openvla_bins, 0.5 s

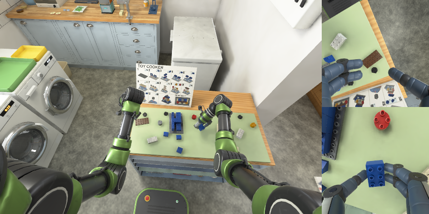R 261 126 955, -4 56 83, 91 -33 27, 28, tips 0 -22 145, 12 23 146, -12 23 147. L -179 43 873, 0 56 83, -82 -47 32, 44, tips 0 31 129, 12 -30 130, -12 -30 131. Base. Camera 932, 0 -56 -83

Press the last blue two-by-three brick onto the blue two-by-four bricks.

63 124 125 122 148 185 26 128 128 128 128 128 128 128 128 128 128 128 128 128 128 128 89 128 128 128 128 128 128 128 128 128 128 128 128
